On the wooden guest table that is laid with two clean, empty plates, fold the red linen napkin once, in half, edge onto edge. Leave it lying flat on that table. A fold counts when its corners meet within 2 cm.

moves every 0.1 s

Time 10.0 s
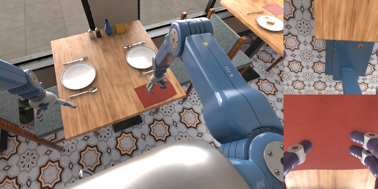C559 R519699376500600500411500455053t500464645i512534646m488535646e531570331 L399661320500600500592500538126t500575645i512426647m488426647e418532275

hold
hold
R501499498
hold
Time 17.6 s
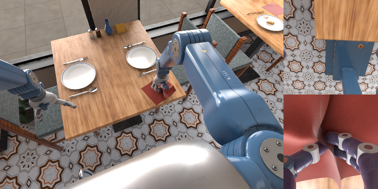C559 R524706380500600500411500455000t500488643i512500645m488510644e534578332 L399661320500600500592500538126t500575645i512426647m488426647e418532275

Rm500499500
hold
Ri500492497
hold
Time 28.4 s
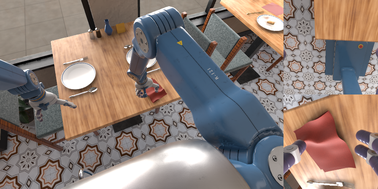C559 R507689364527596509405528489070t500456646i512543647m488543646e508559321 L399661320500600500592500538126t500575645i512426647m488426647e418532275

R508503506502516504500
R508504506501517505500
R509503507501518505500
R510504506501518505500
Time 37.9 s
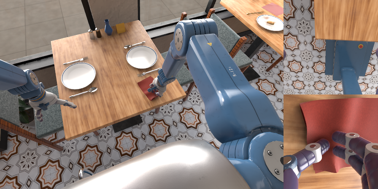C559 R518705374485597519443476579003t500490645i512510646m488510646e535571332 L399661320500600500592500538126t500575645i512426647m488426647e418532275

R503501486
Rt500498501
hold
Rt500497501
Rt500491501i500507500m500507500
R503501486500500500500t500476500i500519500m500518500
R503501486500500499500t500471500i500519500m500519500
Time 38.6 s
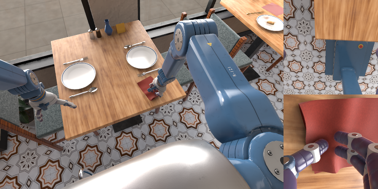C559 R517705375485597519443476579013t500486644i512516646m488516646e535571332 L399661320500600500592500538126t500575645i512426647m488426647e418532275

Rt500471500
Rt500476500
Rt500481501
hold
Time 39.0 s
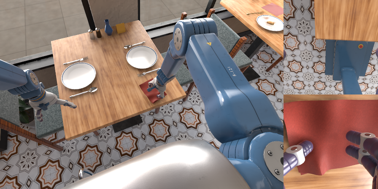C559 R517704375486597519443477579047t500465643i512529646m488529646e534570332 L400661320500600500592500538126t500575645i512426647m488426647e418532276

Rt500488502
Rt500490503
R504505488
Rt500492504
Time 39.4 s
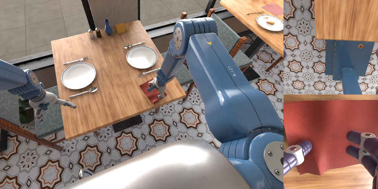C559 R518704374487597518443477579048t500464643i512530646m488530646e534570332 L400661320500600500592500538126t500575645i512426647m488426647e418532276

Rt500492504
Rt500493504
Rt500493503
R503505490
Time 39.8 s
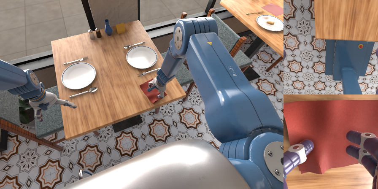C559 R518703374487597518443478579046t500467646i512530646m488530646e534569333 L399661320500600500592500538126t500575645i512426647m488426647e418532276

R503501490t500493502
R503496492
R504489497501501501500t500495501
R505482503500500500500t500499500
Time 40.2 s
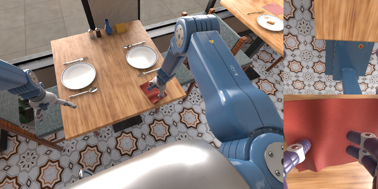C559 R518701375487597518443478579052t500461648i512530646m488530646e535567332 L399661319500600500592500538126t500575645i512426647m488426647e418532275

R507476508499500499500t500506499
R509474512498500498500t500507498
R510472517496500497500t500507498
R511474519494500496500
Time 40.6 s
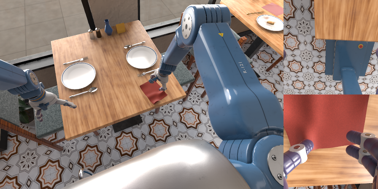C559 R520691381489598515442482580045t500467646i512530646m488530646e538560332 L399661320500600500592500538126t500575645i512426647m488426647e418532275

R511476518493501494500
R509480513493501494500
R506483510493500494500
R505488506495500495500
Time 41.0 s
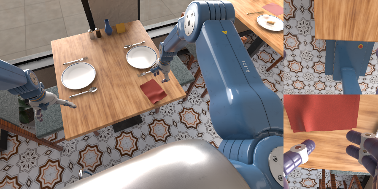C559 R523683387496600504442494581044t500469645i512530646m488530646e538559332 L399661320500600500592500538126t500575645i512426647m488426647e418532275

R503494501
hold
R502499498500500500500
hold
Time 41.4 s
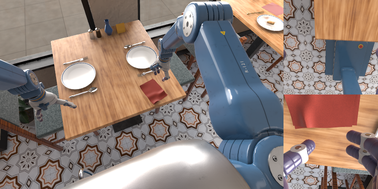C559 R524681388498600502442497581044t500469645i512530646m488530646e538559332 L399661320500600500592500538126t500575645i512426647m488426647e418532275

hold
R502499496500493500500t500495500i500506500m500505500
R502501494500485499500
R502502492500482499500i500505500m500505500
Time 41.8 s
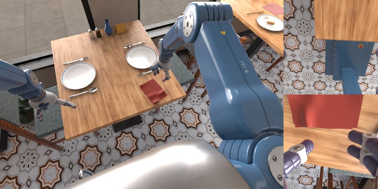C559 R524682387498600502434498575050t500466645i512533646m488533646e538559332 L399661320500600500592500538126t500575645i512426647m488426647e418532275

R502503491500482500500
R502503490500481500500
R503504489501481499500
R502504489501481499500
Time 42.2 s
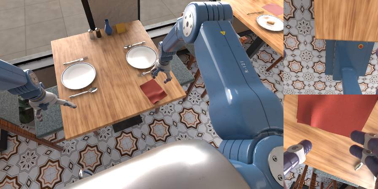C559 R524684384498600502416498554054t500464645i512535646m488535646e538559332 L399661320500600500592500538126t500575645i512426647m488426647e418532275

R502505488500481500500
R502505488500481500500
R503506488500482499500
R502506488500481499500
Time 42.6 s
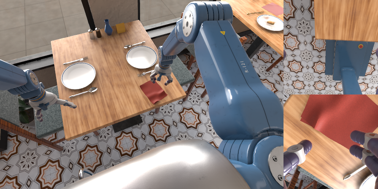C559 R524686380498600501404498529054t500464645i512535646m488535646e538559332 L399661320500600500592500538126t500575645i512426647m488426647e418532275

R502506487500481499500
R502506488500481500500
R502506489500482500500
R502506489500482499500
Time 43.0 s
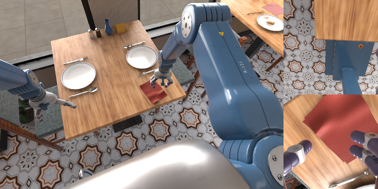C559 R524690376498600500400498502054t500464645i512535646m488535646e537560332 L399661320500600500592500538126t500575645i512426647m488426647e418532275

R502506489501481499500
R502506490501481500500
R502506490500481500500
R502505492500481499500
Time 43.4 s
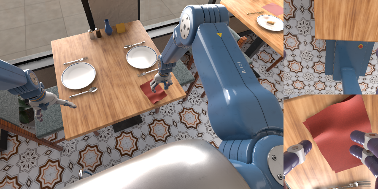C559 R524693372498600500403499475054t500464645i512535646m488535646e536561332 L399661320500600500592500538126t500575645i512426647m488426647e418532275

R502505492500481499500
R502505493500482499500
R502505493500482500500
R502504495500482500500
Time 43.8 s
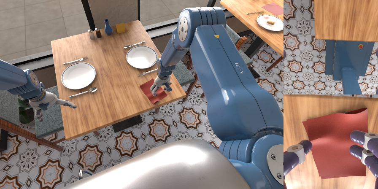C559 R524695370499600500414499450054t500464645i512535646m488535646e536563332 L399661320500600500592500538126t500575645i512426647m488426647e418532275

R502503496500481499500
R502502497501481499500
R502502497501483500500
R502508497500489500500
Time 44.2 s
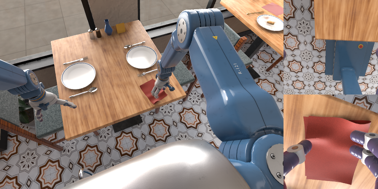C559 R524697369499600500430500428054t500464645i512535646m488535646e535564332 L399661320500600500592500538126t500575645i512426647m488426647e418532275

R502513498
R501514500
R501510501
R501507501
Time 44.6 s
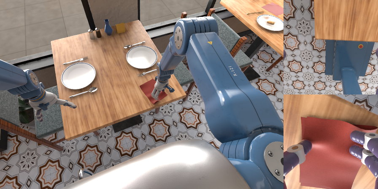C559 R524703370500600499433499426054t500464645i512535646m488535646e534570332 L399661320500600500592500538126t500575645i512426647m488426647e418532275

R502506501
R502505500
R502503500
R502501499
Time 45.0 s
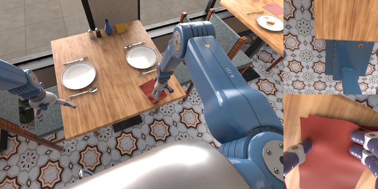C559 R524705371500600500433499426054t500464645i512535646m488535646e534573332 L399661320500600500592500538126t500575645i512426647m488426647e418532275

hold
hold
R501496499
R501492498
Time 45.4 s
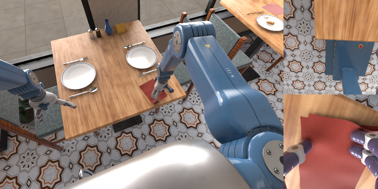C559 R524704371500600500433499426054t500464645i512535646m488535646e534572332 L399661320500600500592500538126t500575645i512426647m488426647e418532275

R500488495
R498485490
R494485487
R493488486
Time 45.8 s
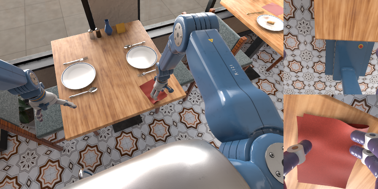C559 R522699367499600500433500426054t500464645i512535646m488535646e533566332 L399661320500600500592500538126t500575645i512426647m488426647e418532275

R496493490
hold
hold
hold
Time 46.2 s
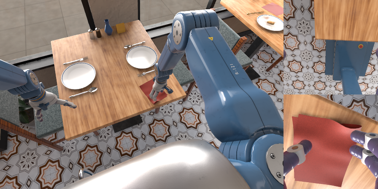C559 R521698366499600500433500426054t500464645i512535646m488535646e532564331 L399661320500600500592500538126t500575645i512426647m488426647e418532275

hold
hold
R501499497
hold
R502499498
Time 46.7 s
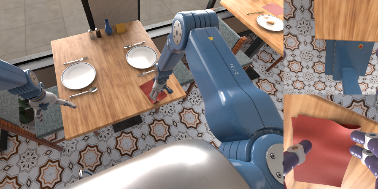C559 R521698366499600500433499426054t500464645i512535646m488535646e532564331 L399661320500600500592500538126t500575645i512426647m488426647e418532275

hold
hold
R502500501t500493500i500506500m500506500
R503502503501499500500m500507500
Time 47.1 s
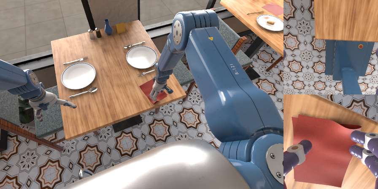C559 R521699366499600500433499426056t500463645i512536646m488536646e532564331 L399661320500600500592500538126t500575645i512426647m488426647e418532275

R504503504
R504503505500498499500
R503504503500498499500
R502505501500498500500
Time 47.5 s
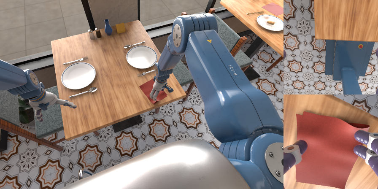C559 R522701368500600500435500424067t500458645i512541646m488542646e533567331 L399661320500600500592500538126t500575645i512426647m488426647e418532275

R503505500500497500500
R503505500501497500500
R503506499501497500500
R503506500500497500500
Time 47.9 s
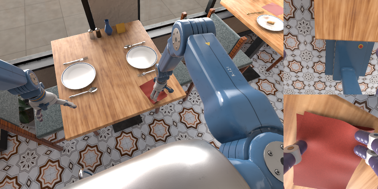C559 R523704369500600500438500422067t500457645i512541646m488542646e533570332 L399661320500600500592500538126t500575645i512426647m488426647e418532275

R503504500
R502503499500499500500
hold
hold
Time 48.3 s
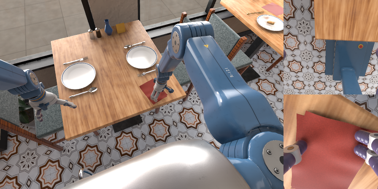C559 R523705370499600500440499420067t500457645i512541646m488542646e533572332 L399661320500600500592500538126t500575645i512426647m488426647e418532275

R502496498
R502492498
R502487499
R502485498
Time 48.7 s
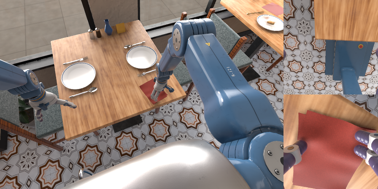C559 R523703369499600500440499420067t500457645i512541646m488542646e533570332 L399661320500600500592500538126t500575645i512426647m488426647e418532275

R502485498
R502488498
R501492499
hold
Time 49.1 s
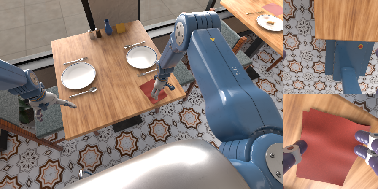C559 R523698370499600500440499420067t500457645i512541646m488542646e534565332 L399661320500600500592500538126t500575645i512426647m488426647e418532275

hold
hold
hold
R502493497t500488500i500512500m500511500
R502487497t500476500i500521500m500523500
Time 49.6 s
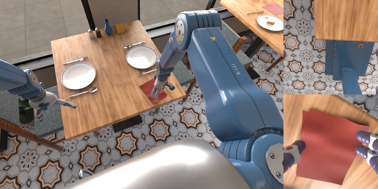C559 R523697369499600500440499420078t500452646i512547647m488547647e534564332 L399661320500600500592500538126t500575645i512426647m488426647e418532275

R503481497t500471500i500526501m500526501
R503478495t500480501i500519501
R503474495t500491500m500510500
R503472495t500495499i500507499m500506499
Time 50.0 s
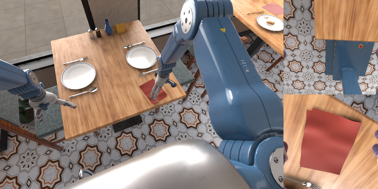C559 R523687368499600500440499420126t500428646i512570647m488571647e536556331 L399661320500600500592500538126t500575645i512426647m488426647e418532275

R504472495500500499500t500496499
R504472495t500498499
R504474496
R503476496
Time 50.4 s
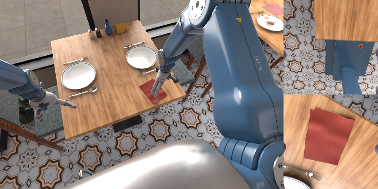C559 R524676367499600500440500420126t500425645i512574647m488573646e539546328 L399661320500600500592500538126t500575645i512426647m488426647e418532275

R503480496
R503484496
R503491497
R503496498
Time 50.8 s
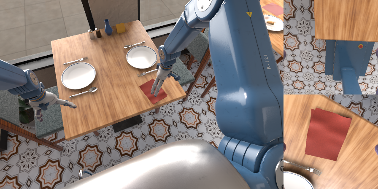C559 R524671366499600500440500420126t500425645i512574646m488573646e541540327 L399661320500600500592500538126t500575645i512426647m488426647e418532275

hold
hold
hold
hold
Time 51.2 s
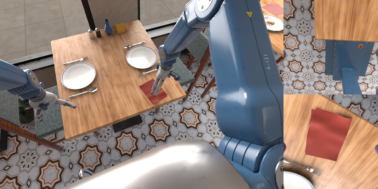C559 R524671366499600500440499420126t500425645i512574646m488573646e541540327 L399661320500600500592500538126t500575645i512426647m488426647e418532275

hold
hold
hold
hold
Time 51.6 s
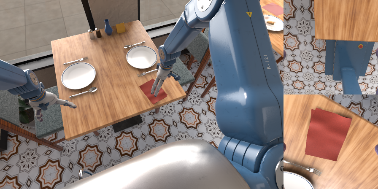C559 R524671366499600500440499420126t500425645i512574646m488573646e541540327 L399661320500600500592500538126t500575645i512426647m488426647e418532275

done
